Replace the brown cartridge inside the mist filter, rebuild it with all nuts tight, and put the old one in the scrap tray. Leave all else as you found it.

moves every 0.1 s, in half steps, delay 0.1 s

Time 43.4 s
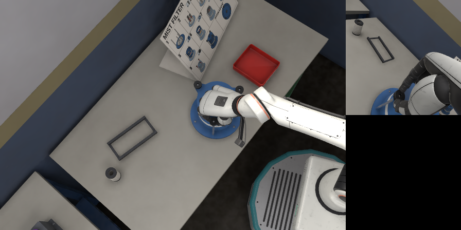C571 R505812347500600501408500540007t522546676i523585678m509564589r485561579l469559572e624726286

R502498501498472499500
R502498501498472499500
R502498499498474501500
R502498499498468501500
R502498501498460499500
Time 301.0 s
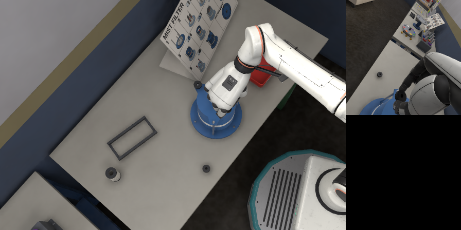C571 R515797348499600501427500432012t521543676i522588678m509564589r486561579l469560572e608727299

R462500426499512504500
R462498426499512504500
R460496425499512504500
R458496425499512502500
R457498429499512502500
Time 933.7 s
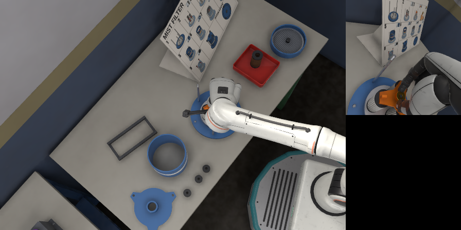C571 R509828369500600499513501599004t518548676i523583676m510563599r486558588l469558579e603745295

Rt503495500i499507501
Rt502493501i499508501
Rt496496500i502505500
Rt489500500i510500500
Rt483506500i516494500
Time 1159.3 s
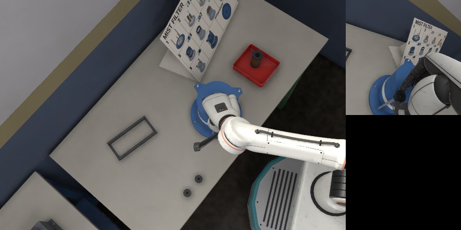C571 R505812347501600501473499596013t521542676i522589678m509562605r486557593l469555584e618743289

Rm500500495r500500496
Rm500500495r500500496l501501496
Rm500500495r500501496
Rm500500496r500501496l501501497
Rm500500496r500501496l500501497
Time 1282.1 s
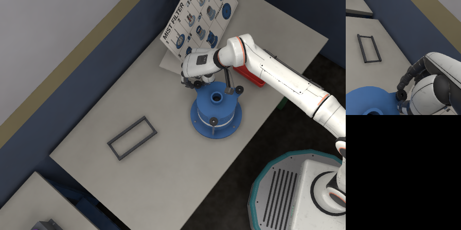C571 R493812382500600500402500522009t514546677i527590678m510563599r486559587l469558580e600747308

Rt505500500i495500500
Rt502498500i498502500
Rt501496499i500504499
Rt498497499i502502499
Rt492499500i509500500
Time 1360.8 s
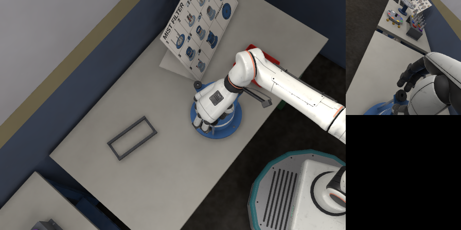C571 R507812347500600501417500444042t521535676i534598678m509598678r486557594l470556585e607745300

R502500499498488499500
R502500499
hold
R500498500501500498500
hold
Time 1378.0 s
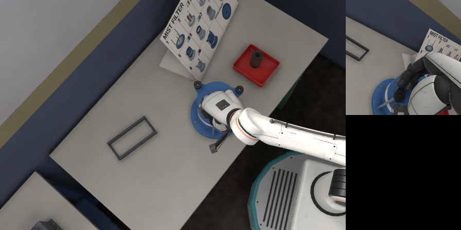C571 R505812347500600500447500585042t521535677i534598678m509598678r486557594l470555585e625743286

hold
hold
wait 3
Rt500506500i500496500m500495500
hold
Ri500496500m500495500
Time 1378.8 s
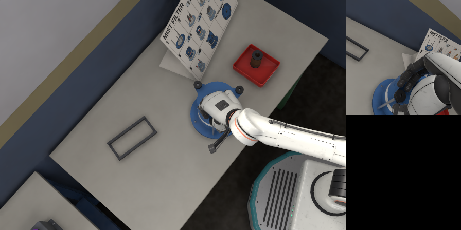C571 R505812347500600500448500585035t521539677i534595678m509594678r486557594l470555585e625743286

Rt500505500i500495500m500495500
Rt500505500m500495500
Ri500495500m500495500
Rt500499500i500495500m500495500
Ri500495500m500495500
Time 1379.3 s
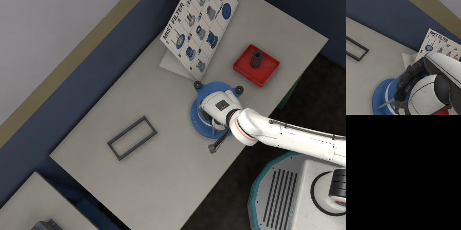C571 R505812347500600500448500585024t521543677i534589678m509588678r486557594l470555585e625743286

Rt500502500i500499500m500499500
Rt501517496i499494498m500494497r500500498l500501498
Rt503531490i498487496m500488494r500500496l501501496
Rt504540484i497481493m499482491r500500496
Rt505538484m499483492r500500496l501501496
Ri497484494m499486494r500500496l501501496
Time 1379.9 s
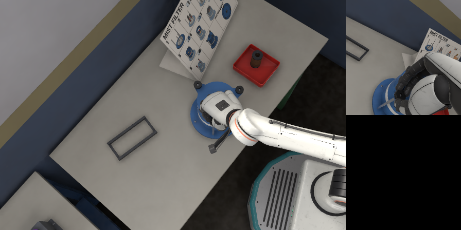C571 R505813346500600500448500585010t520550675i534584677m508580675r486557590l470556581e625743286

Rt506534486m500488495r500500496
Ri496483494m500490496r500501496l500500497
Rt507534486r500501496l500500497
hold
Ri496483493r500501496l500501497
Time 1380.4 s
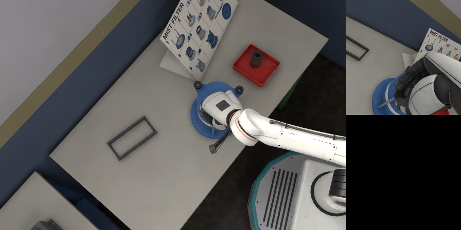C571 R506813346500600500448500585009t519551675i534584677m508579675r486558584l471557576e625743286

hold
hold
Rt508534486r499502499l499501499
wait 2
R498498501500504500500
R498498501500508500500
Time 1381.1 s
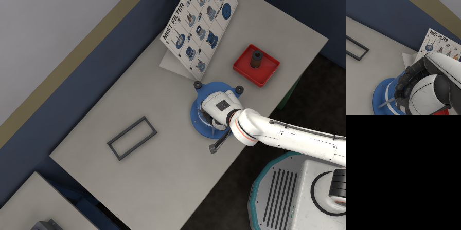C571 R506813346500600500448500586009t519551675i534584677m508579675r485560580l469559573e625743286

R497498503500508500500
R497498503500508500500
R498498501500508500500
R499498502500508500500t510534486i496483493m500490495r500501499
R499498504500508500500
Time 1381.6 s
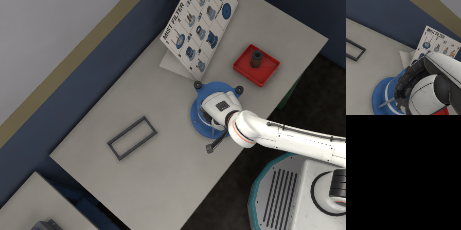C571 R505813346500600500454500589009t518551675i535583677m508579676r485560580l469559573e624743287

R499498504500508500500
R499498504500508500500
R499498504500508500500
R499498504500508500500t512534486i495482493
R499498502502508501500
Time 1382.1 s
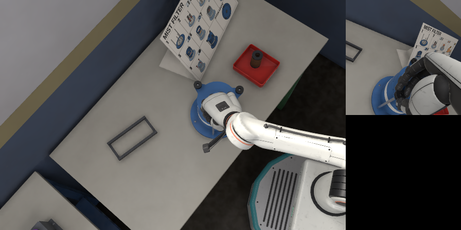C571 R505813346500600499460501592009t517551675i535583677m508580676r486561579l469559572e622743288

R499498502500508500500
R499498504500506500500t514534486
hold
R499498504500504500500
R499498504500506500500
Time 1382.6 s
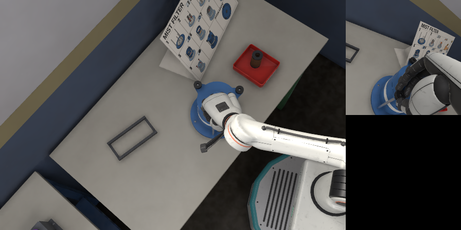C571 R505813346500600500463500593009t517551675i534584677m508580676r486561579l469559572e622743288

hold
R499498502500504500500t515535485i496481492
R499498502500504500500
R499498502500504500500
R499498502500504500500
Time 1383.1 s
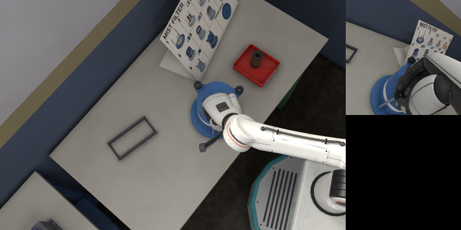C571 R505813347500600500466500594009t518551675i534584677m509580676r486561579l469559572e621743288

R499498502500504500500t516535485
R499498502500504500500
R499498504500506500500
R499498504500508500500
R498498501500508500500
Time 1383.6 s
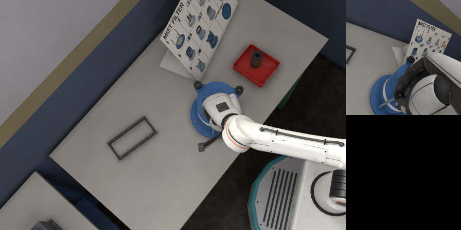C571 R506813347500600500469500595009t518551675i534583677m509579675r486561579l469559572e620743288

Rt517535485i496480492m499490496
R498498501500504500500
hold
R498498501500504500500
Rt518535485
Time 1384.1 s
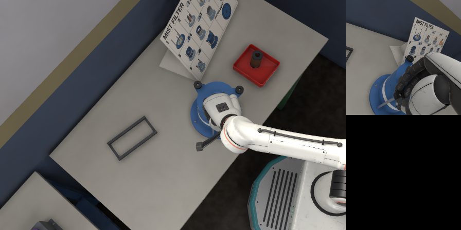C571 R506813347500600500472500596009t518551675i534583677m508579676r486561579l469559572e620743288

hold
hold
R498498501499508502500t519535484i495480491
R499498502499512502500
R498498501500512500500
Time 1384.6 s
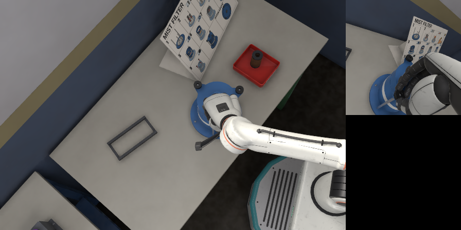C571 R506813347500600500476500597009t518551675i533584677m508578676r486561579l469559572e619743289

R498498501500510500500
Rt520535485i496478491m500493496
R497498503500504500500
hold
hold
R500500500500500500500
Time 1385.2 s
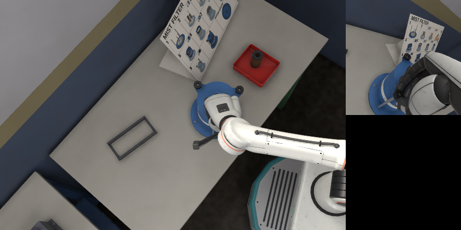C571 R506813347500600500480500598008t518552675i533585677m508577675r486561579l469559572e618743289

hold
Ri496476491m500495498
hold
R500500500500500500500
hold
Rt503535485i496477492m500490495
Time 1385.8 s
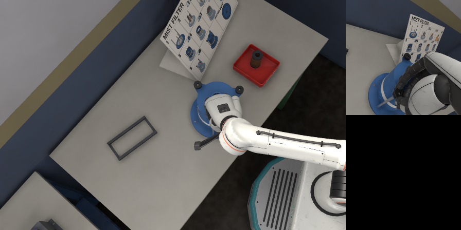C571 R507812346499600500478500598007t524553675i534588679m508573674r486561579l469559573e620743288

Rt501535485
Rm500494497
Rt504516495i497487496m500502501r500499501l500500501
Rt504497502i499499500m500509504r500499503l500499502
Rt505496501i499500499m500511504
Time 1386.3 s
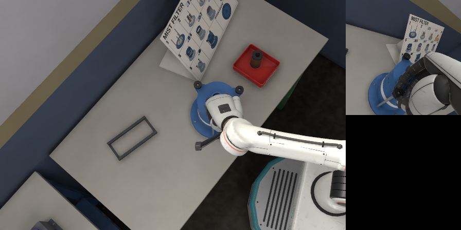C571 R507812346499600500479500598002t519555675i535589679m508566670r486561580l468559573e620743288

Rt504496500i500501499m500510503
Rt503498499i500501499m500510503
Rt501498500i500502500m501509503
Rt500491501i499507500m501520506r500498504l501499504
Rt499487501i499510500m502526506r500498507l501499506
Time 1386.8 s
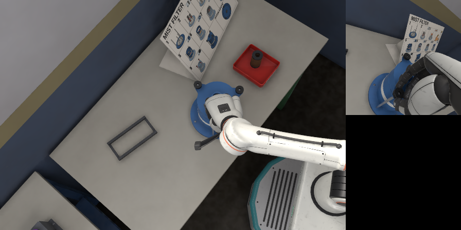C571 R507812346499600500479500598015t523547676i535592678m507576672r486560582l468558575e619743289

Ri499507500r500499508l502499507
Rt499493500i500503500m501509502r500499506l502499506
R502500501r500499504
Ri500499500
Rl501500501
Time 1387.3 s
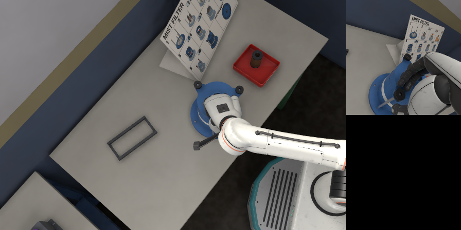C571 R506813347500600500479500598043t522534676i534599678m509599678r486557593l470556584e619743289

Rr500500501
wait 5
R498496501500502500500
R495494503498504499500
R497488503
R501484502
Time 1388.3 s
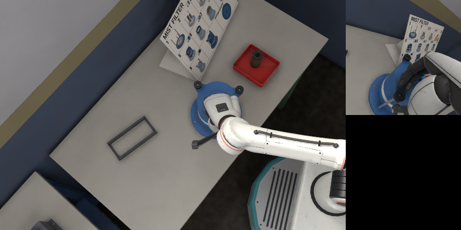C571 R505812347500600499480501598043t522534676i534599678m509599678r486557594l470556585e617743289

R502478501
R502476499
R502474499
R502474501500498500500
R503474505500486500500
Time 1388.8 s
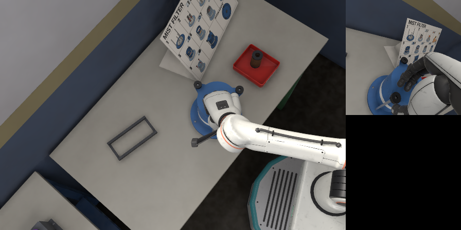C571 R505805347500600499480500598043t522534676i534599678m509599678r486557594l470556585e618743289

R506474508500472500500
R511478514500466500500
R514486517502466501500
R517494520500466500500
R520498518499466502500
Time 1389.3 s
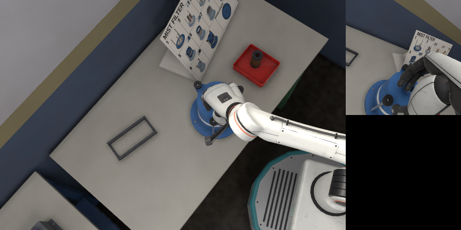C571 R508801350501600500451501587043t522534676i534598678m509599678r486557594l470556585e624743286

R519500520499466502500
R519500520499466502500
R517498520499466502500
R519498520501466502500
R519500520502466501500
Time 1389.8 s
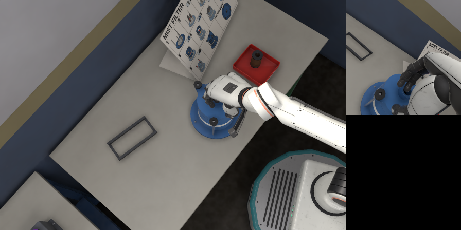C571 R513801356501600500425501566043t522534676i534598678m509599678r486557594l470556585e628744283

R517500520500466500500
R517498522499466502500
R518500522499466502500
R517500520500468500500
R517500522500466500500
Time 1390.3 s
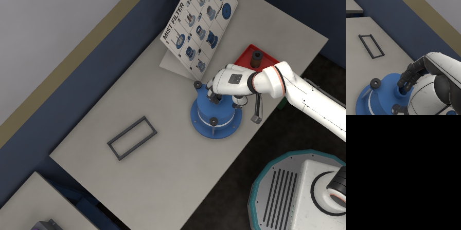C571 R517801361500600501408500538043t522534676i534598678m509599678r486557594l470556585e625744283

R517500522498466499500
R519500520498466499500
R517500520500466500500
R515500519500466500500
R515500519498466499500
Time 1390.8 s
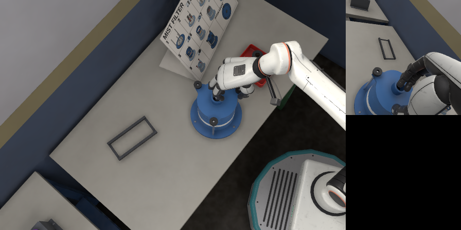C571 R522801367500600501400500506043t522534676i534598678m509599678r486557594l470556585e618743289

R517500520499466498500
R517500522499466498500
R517500522498466499500
R519500520498466499500
R519500520499466498500
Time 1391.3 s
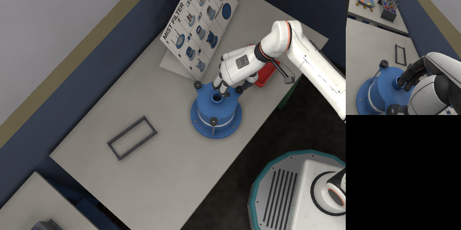C571 R526800373499600501404499473043t522534676i534598678m509599678r486557594l470556585e612744300

R517504520499466498500
R514510517499468498500
R509518511501476498500
R505524504501486496500
R504522499
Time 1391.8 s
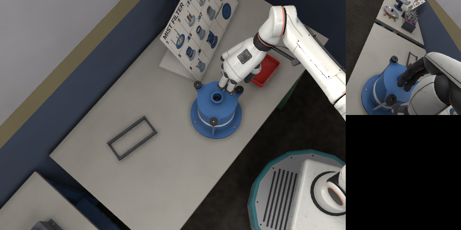C571 R530804377500600501414500449043t522534676i534598678m509599678r486557594l470556585e607746309

R502516501499498498500
R501510498
R501506498
hold
hold
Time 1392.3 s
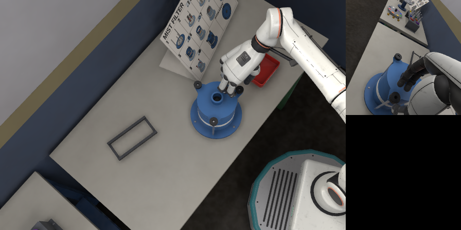C571 R530807377501600501414501449043t522534676i534598678m509599678r486557594l470556585e607746309

hold
hold
hold
R501498496
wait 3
R501502498
R501504498500502500500
R501508498500504500500
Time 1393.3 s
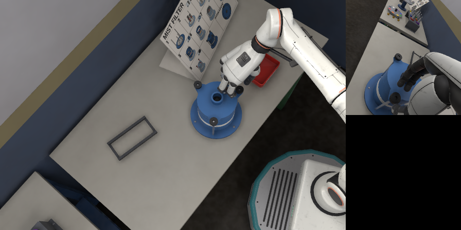C571 R530807376501600501414501449043t522534676i534598678m509599678r486557594l470556585e607746309

R501510496499504502500
R503512497501504502500
R505512497502504501500
R503512497500506500500
R503510497
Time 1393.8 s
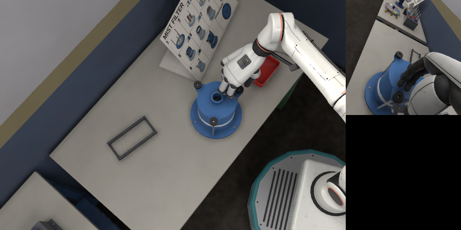C571 R530811376500600501412501453043t522534676i534598678m509599678r486557594l470556585e608746307

R503508497499502502500
R501504498
R501502498500502500500
hold
hold
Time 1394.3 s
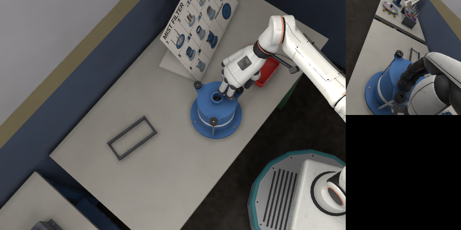C571 R530812375500600500411500455043t522534676i534598678m509598678r486557594l470556585e608746306

Rm500501500
hold
R502498499
hold
R502498499
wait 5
Rt500504500i500494500m500495500
hold
Ri500494500m500495500
Rt499503500i500494499m500495500
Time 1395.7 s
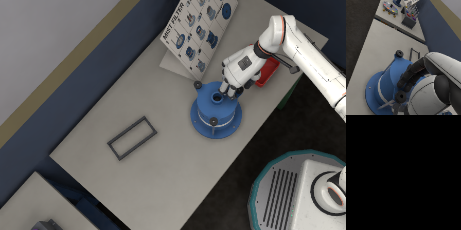C571 R530812375500600500411500455035t522538676i534593678m509594678r486557594l470556585e609746306

Rt499503500i500494500m500495500
Ri500495500m500495500
Rt500503500i500496500m500495500
Rt500504500i500495500m500495500
Ri500495500m500495500
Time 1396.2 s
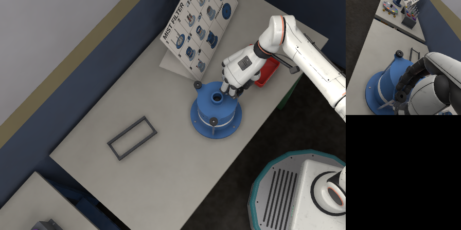C571 R530812375500600500411500455024t521541676i534586678m509587678r486557594l470556585e609746306

Rt500501500i500499500m500499500
Rt501513497i499495498m499494497r500500498l500500498
Rt503527491i497488495m499488494r500500496l500500496
Rt504537486i497483493m499483491r500500496
Rt504535487r500500496l501501496
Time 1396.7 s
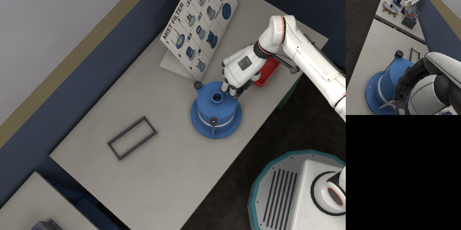C571 R530812375500600500411500455019t521544676i534583678m509585677r486557590l470556581e609746306

Rt504535487i497483493m499482492r500500496l501501496
Rr500500496
Ri496483494r500501496l500501497
Rr499501496l500501497
hold
